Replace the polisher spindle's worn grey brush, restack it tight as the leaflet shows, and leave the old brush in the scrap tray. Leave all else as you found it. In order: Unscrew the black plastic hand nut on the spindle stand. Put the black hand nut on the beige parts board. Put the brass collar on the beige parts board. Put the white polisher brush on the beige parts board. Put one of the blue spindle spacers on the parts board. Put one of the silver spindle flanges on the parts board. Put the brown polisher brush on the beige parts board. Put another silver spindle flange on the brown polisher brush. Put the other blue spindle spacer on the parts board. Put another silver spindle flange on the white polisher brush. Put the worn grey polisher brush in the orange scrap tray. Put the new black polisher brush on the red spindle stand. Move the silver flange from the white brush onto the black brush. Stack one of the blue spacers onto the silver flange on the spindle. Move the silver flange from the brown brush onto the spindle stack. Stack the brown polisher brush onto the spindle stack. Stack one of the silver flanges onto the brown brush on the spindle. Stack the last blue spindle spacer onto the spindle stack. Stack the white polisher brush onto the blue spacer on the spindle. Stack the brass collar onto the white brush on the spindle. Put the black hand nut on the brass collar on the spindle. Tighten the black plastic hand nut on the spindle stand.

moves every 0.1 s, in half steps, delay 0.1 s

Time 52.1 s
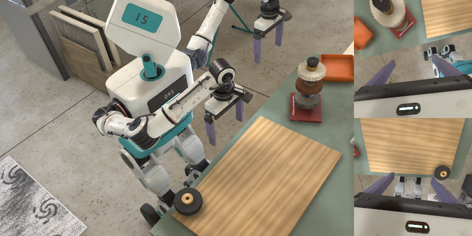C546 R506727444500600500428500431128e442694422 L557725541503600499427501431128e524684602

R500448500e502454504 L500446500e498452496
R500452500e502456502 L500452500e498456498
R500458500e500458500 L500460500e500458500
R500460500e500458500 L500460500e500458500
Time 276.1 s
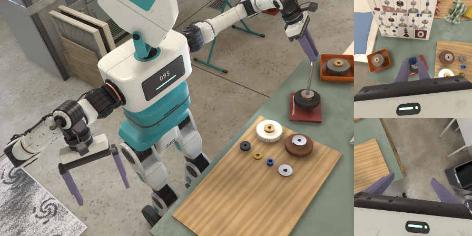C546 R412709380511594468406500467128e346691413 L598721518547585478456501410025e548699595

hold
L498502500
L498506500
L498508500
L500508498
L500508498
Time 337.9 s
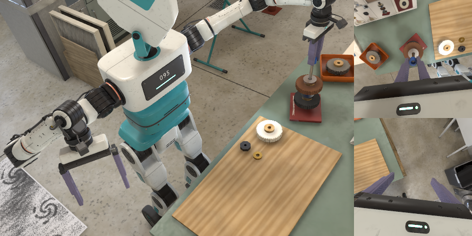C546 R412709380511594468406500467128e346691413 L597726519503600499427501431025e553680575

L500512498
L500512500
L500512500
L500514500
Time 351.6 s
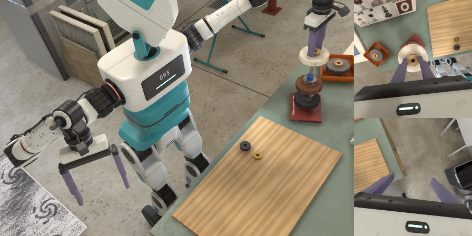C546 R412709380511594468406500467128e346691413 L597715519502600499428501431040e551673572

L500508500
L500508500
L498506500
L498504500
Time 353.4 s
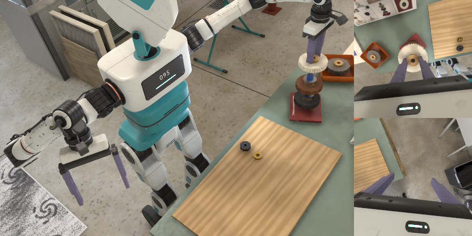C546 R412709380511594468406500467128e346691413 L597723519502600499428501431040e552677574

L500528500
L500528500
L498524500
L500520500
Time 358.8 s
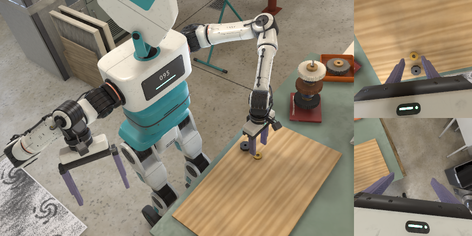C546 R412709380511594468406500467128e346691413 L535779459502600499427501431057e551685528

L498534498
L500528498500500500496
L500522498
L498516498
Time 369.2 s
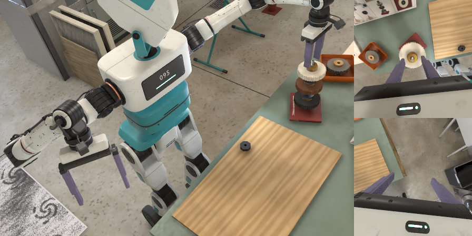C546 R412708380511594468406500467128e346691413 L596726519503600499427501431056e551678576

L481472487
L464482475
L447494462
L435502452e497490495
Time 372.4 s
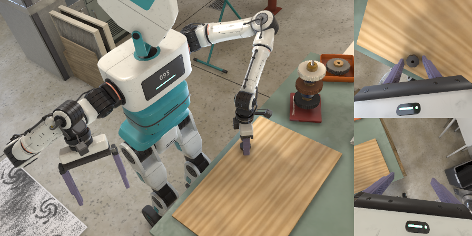C546 R412709380511594468406500467128e346691413 L524787469503600501497501400063e552684530

hold
hold
hold
hold
L500500500500498500460
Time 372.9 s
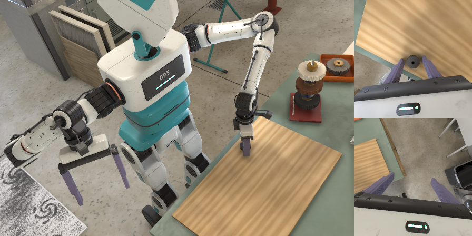C546 R412709380511594468406500467128e346691413 L525788469503600501497501400063e552684530

L498500500500498500460
L498500500500500500460
L500500500500502500460
L500500500500500500490
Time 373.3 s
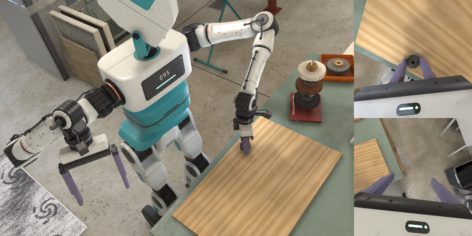C546 R412709380511594468406500467128e346691413 L524788469503600501497501400043e552684530

L500500500500500500490
L500500500500500500490
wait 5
L500496500
L500490500
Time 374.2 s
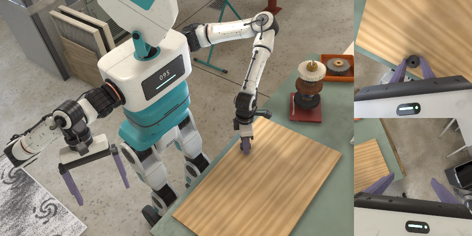C546 R412709380511594468406500467128e346691413 L524788469503600501497501400043e552684530

L500478500500496500500
L502468500500490500500
L502454502500482500500e495472513
L507444505500474500500e494466520
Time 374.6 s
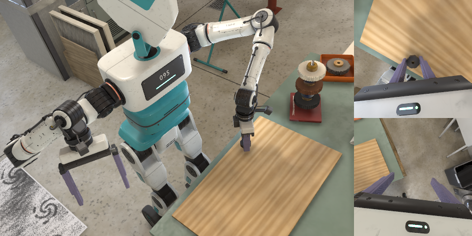C546 R412709380511594468406500467128e346691413 L525783469503600501503501400043e552682531

L519438514502470500500e499468535
L533438524502466502500e502472549
L543438530500464502500
L548440535500464500500
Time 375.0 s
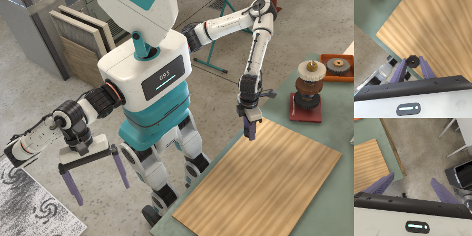C546 R412709380511594468406500467128e346691413 L530769473502600502527501404043e551675539

L548438535502464500500
L546438536502464500500
L548436537502466500500
L553436538502466498500e492482551
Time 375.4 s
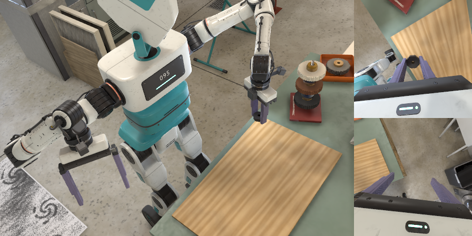C546 R412709380511594468406500467128e346691413 L541755481501600502552501415043e551671552

L554436536500464500500e489482547
L552434536500464500500
L553438538502464500500
L553440540502464500500
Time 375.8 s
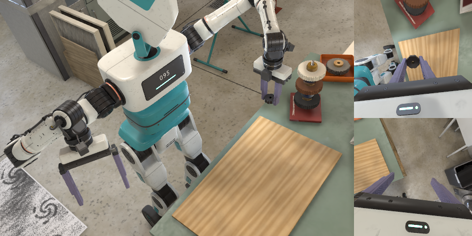C546 R412709380511594468406500467128e346691413 L552741489500600502573501432043e549668564

L554438536502464500500
L553436532502464498500
L551436532502466498500
L552442536502466500500e488484513
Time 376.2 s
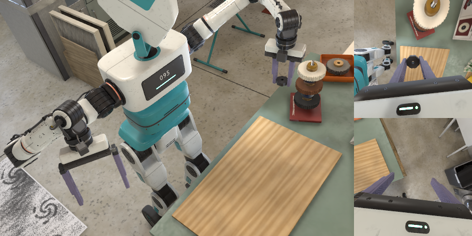C546 R412709380511594468406500467128e346691413 L564727497500600503589501455043e548667570

L552458536500464500500e490488510
L552474534500464498500
L550490535502464498500
L550496535502464500500
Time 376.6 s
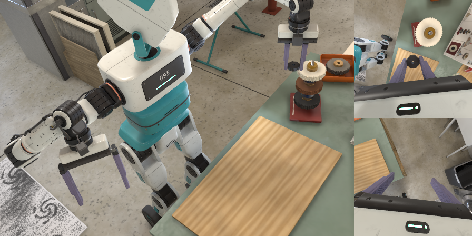C546 R412709380511594468406500467128e346691413 L576718505499600502598501481043e546665572

L552500534502464500500
L553500532500466500500
L554500534500466498500
L550500535502466498500
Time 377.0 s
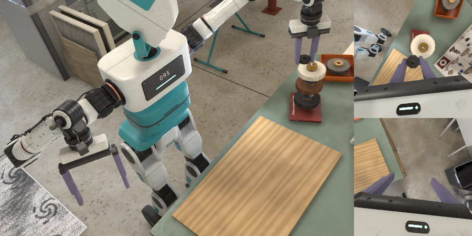C546 R412709380511594468406500467128e346691413 L587718512498600502600502508043e547667573

L543502530502468500500
L535504523500474500500
L521508514500484498500
L511512506500492498500
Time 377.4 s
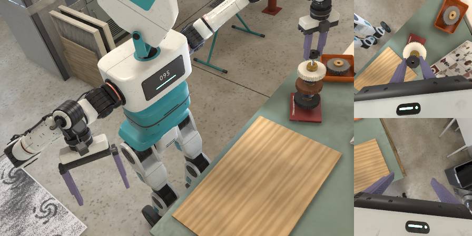C546 R412709380511594468406500467128e346691413 L596719518497600502596502529043e548669573

L504512501
L500512500
L500510500
hold
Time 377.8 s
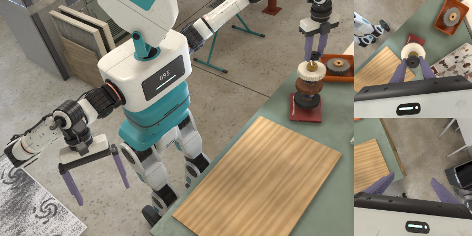C546 R412709380511594468406500467128e346691413 L597722519498600502595501531043e548670574

L500502500
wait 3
L500502500
L500504500
L500506502
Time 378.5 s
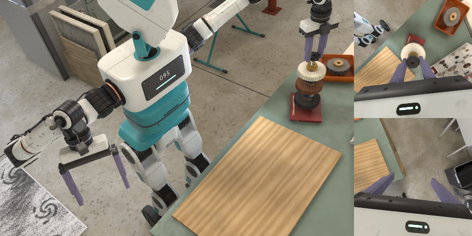C546 R412709380511594468406500467128e346691413 L597722519498600502595501531043e548670574

L500506502
L500506500
L500506500
L502508500
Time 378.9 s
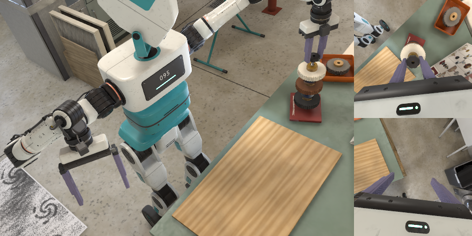C546 R412709380511594468406500467128e346691413 L597724519498600502595501531043e548671574

L500508500
L500506500
hold
hold
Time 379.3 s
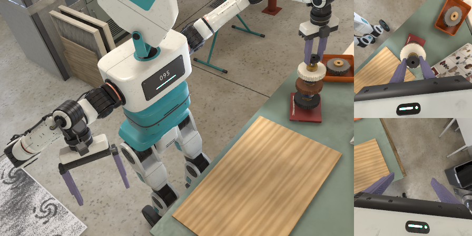C546 R412709380511594468406500467128e346691413 L597725519498600502595501531043e549671575

hold
L500502500
hold
L500504500
L502506500
L502506500
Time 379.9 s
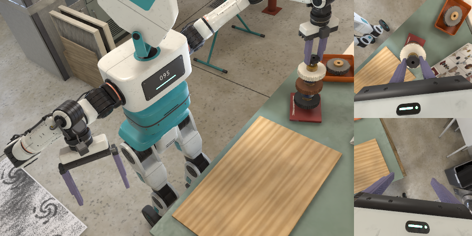C546 R412709380511594468406500467128e346691413 L597726519498600502595501531043e549672575

L502504500
L502504500
L502504500
hold
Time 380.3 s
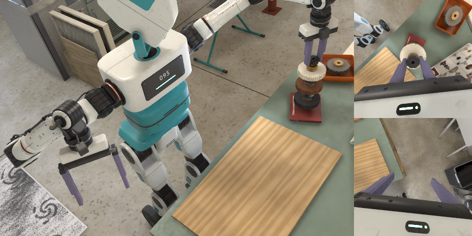C546 R412709380511594468406500467128e346691413 L597727519498600502595501531043e549672575

hold
L502502500500508500500
L502502500500518500500
L502504500500532500500
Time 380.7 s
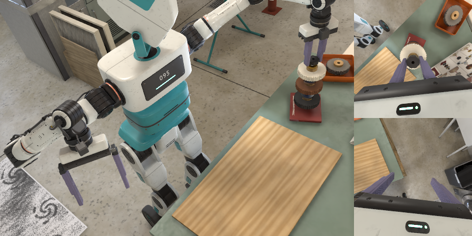C546 R412709380511594468406500467128e346691413 L597727519498600502596501529043e549672575

L502504500500544500500
L502504500500560500500
L502504500500574500500
L502504500500582500500e503504504
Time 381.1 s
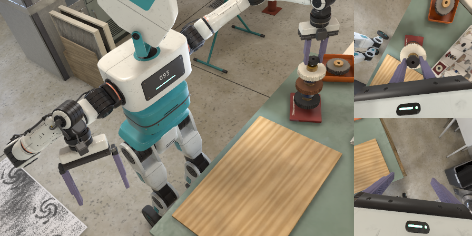C546 R412709380511594468406500467128e346691413 L597727519499600503600501496043e550674575

L500504500500586500500e501502504
L500504500500588500500e500506502
L500504500500588500500e502508502
L500504500500588500500e502508502
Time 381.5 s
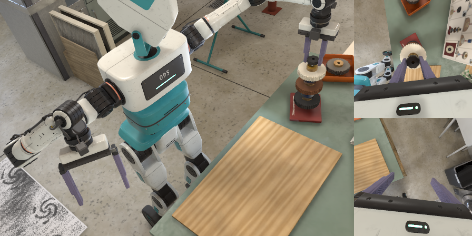C546 R412709380511594468405500467128e346691413 L597727519501600503578501437043e550674575

L500504500500588500500e502506502
L500504500500588500500e502506502
L500504500500588500500e502506502
L500504500500588500500e502508502
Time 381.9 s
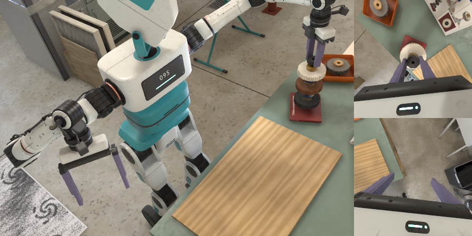C546 R412708380511594468406500467128e346691413 L597727519502600502522501403043e550676575

L498506500500586500500e503508504
L500506500500586500500e503506504
L500504502500588500500e502506502
L500504502500588500500e502508502
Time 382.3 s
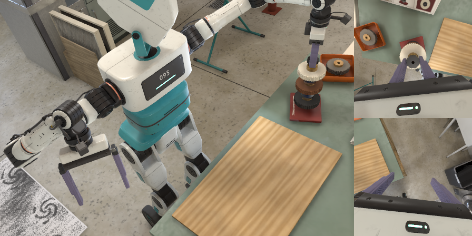C546 R412708380511594468406500467128e346691413 L597727519503600500458501409043e551677576

L500504502500588500500e502506502
L500504502500588500500e502506502
L501504504500588500500e502506502
L501504504500588500500e500506502
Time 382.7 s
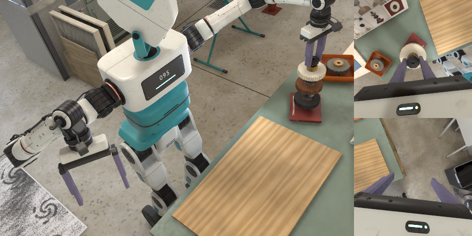C546 R412709380511594468406500467128e346691413 L597727519502600498411501455043e551678576

L501504504500586500500e500506502
L501504504500586500500e502506502
L501504504500588500500e502504502
L501504504502588500500e502504502
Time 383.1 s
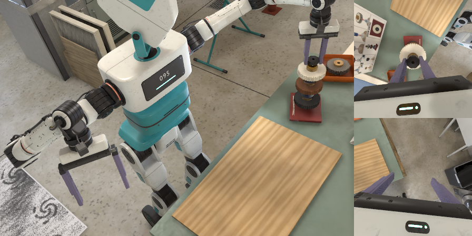C546 R412708380511594468406500467128e346691413 L597727519501600497402501519043e552679576

L501504504502588500500e502506502
L501504504500588500500e502506502
L503504504500586500500e500504500
L503504504500586500500e500504500
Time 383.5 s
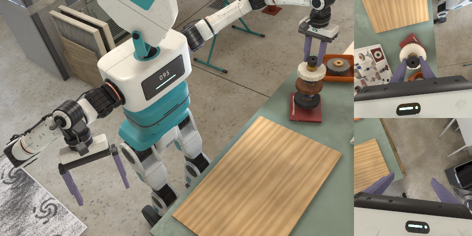C546 R412709380511594468406500467128e346691413 L597727519499600497435501576043e552680576

L502504502500588500500e502504502
L502504502500588500500e502504502
L502504502500586500500e502504502
L502504500500586500500e502506500
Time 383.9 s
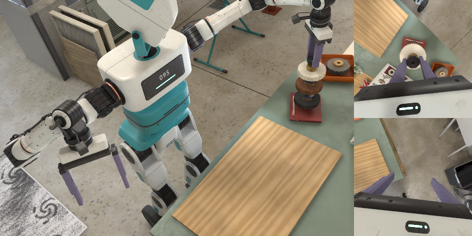C546 R412708380511594468406500467128e346691413 L597727519497600499496501600043e552680576

L502504500500584500500e500506502
L502504500500568500500e500504500
L502504500500548500500
L502504500500526500500
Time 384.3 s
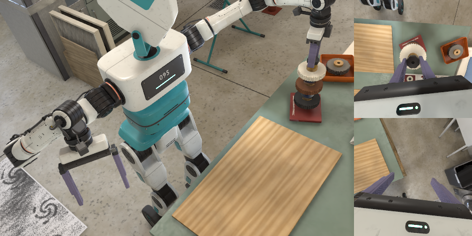C546 R412709380511594468406500467128e346691413 L597727519497600500553501585043e553681575

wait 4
L502504500500498500514
hold
L502502500500496500517
L500502500500482500500
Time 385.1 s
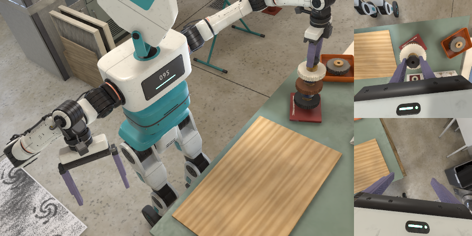C546 R412709380511594468406500467128e346691413 L597727519497600501563501578043e553681575

L500502502500462500500
L500500502500434500500
L500498500500410500500e496494501
L500500500500402500500e496492501
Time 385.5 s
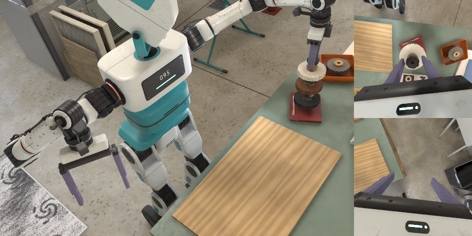C546 R412709380511594468406500467128e346691413 L597728519497600500538501593060e553681576

L500500498500400500500e498494500
L500500500500398500500e500496500
L500500500500398500500e498496500
L500500500500400500500e498496500
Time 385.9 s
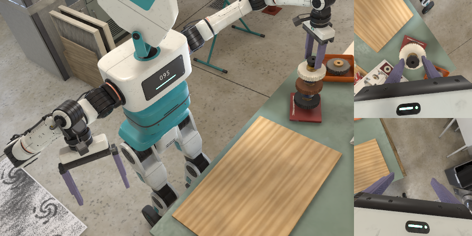C546 R412708380511594468406500467128e346691413 L597728519498600498463501593060e552680576

L500498500500400500500e500494500
L500500500500398500500e500494498
L500502500500398500500e500496498
L502500500500400500500e500496498
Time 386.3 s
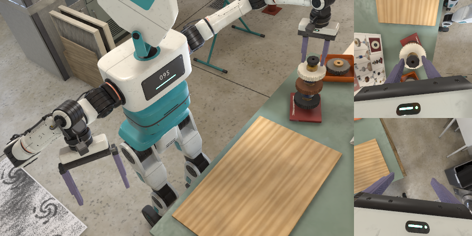C546 R412709380511594468406500467128e346691413 L597727519500600497409501541060e552679576

L502498500500400500500e500494498
L500500500500398500500e498496498
L498502500500398500500e498496500
L498500500500400502500e498496500
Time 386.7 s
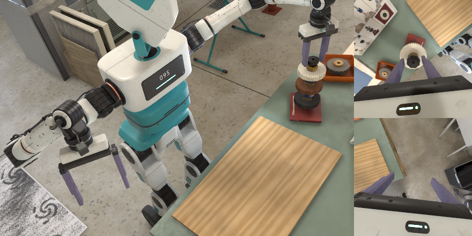C546 R412709380511594468406500467128e346691413 L597727519502600498406501465060e551678576

L500498500500400500500e500494500
L500500500500400500500e498494500
L500500500500400500500e498494498
L502500500500398500500e498496498
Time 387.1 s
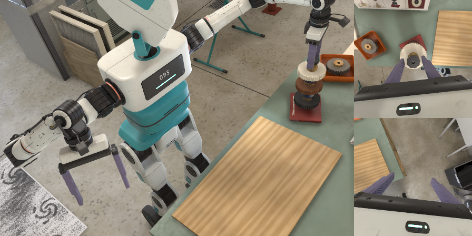C546 R412708380511594468406500467128e346691413 L597727519503600500457501410060e551677576

L502500500500398500500e498494500
L500500500498400500500e498494500
L498500500498400500500e496494501
L498500500500398500500e498496500
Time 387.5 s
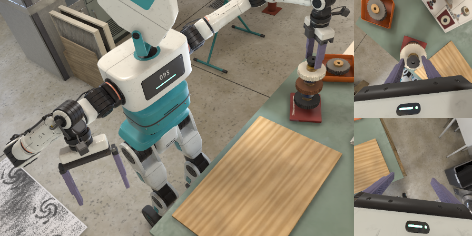C546 R412709380511594468406500467128e346691413 L597727519502600502532501405060e550675576

L500498500500398500500e498494500
L500498500500400500500e498494500
L500500500500400500500e498494500
L500500500500400500500e496492499
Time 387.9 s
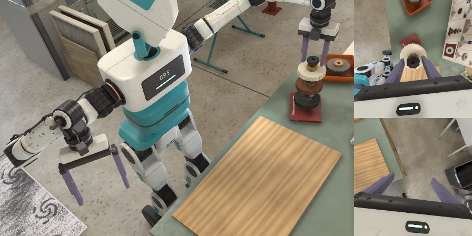C546 R412708380511594468406500467128e346691413 L597727519500600503589501454060e550674576

L500500500500402500500e496492499
L500500500500420500500
L500500500500444500500
L500500500500472500500
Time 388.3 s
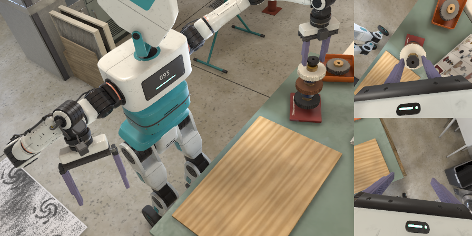C546 R412709380511594468406500467128e346691413 L597727519498600502597501523060e549673575

L500500500500492500500
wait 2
L500500500500500500460
L500500500500500500460
L500500500500500500460
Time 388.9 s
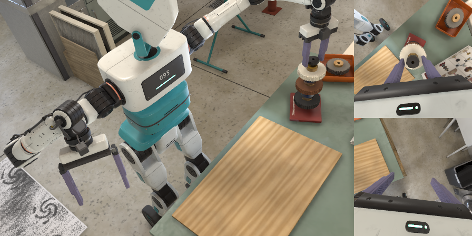C546 R412709380511594468406500467128e346691413 L597727519498600502594501535060e549673575

hold
L502500500500500500460
L502500500500500500490
L502500500500500500490
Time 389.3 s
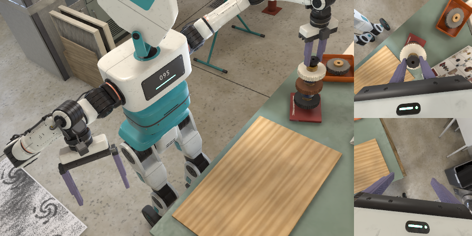C546 R412709380511594468406500467128e346691413 L597727519498600502594501535043e549673575

L502500500500500500490
hold
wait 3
L502500500500522500500
L500500500500546500500
